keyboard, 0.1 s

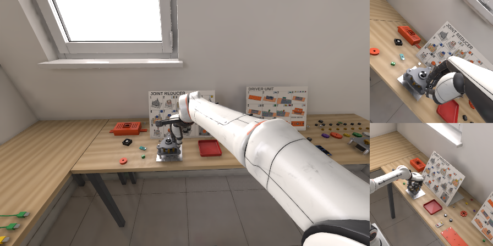R -35 460 522, 0 100 1, -29 -1 96, 15, tips 22 51 176, 34 87 178, 9 88 177, -14 60 80, -31 59 72. Base. Camera 586, 0 56 83, 100 0 0

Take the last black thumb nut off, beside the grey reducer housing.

> r5 w1 x14
